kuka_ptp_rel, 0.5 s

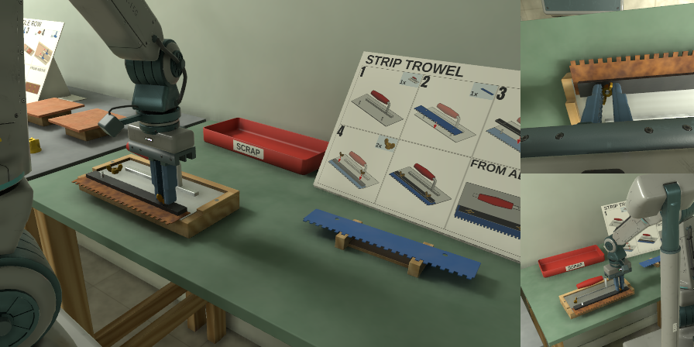R joints 11 4 35 129 -3 48 21, 375 132 58, 0 0 -100, -9 100 0, 12. Torso joints 381. Base. Camera -32 -436 396, 69 60 -40, 66 -75 1

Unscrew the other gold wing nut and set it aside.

PTP_REL {A1 11.43, A2 0.70, A3 11.78, A4 -0.10, A5 -1.05, A6 0.24, A7 -63.08}
GRIP(7.1)
